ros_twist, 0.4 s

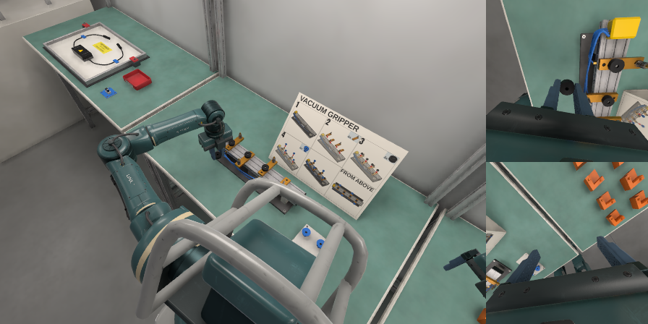R 386 -350 276, 0 0 -100, -55 -83 0, 110. L 424 429 128, 0 0 -100, 93 -37 0, 25. Base. Camera -25 -32 923, 48 37 -80, 61 -79 0

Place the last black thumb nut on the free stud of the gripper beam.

right_twist: {linear: {x: 0.000, y: 0.000, z: 0.000}, angular: {x: 0.00, y: 0.00, z: 0.00}}
right_gripper: {position: 0.110}
left_twist: {linear: {x: 0.071, y: -0.250, z: 0.052}, angular: {x: 0.01, y: -0.01, z: 0.09}}
left_gripper: {position: 0.000}
cmd_vel: {linear: {x: 0.000, y: 0.000}, angular: {z: 0.000}}
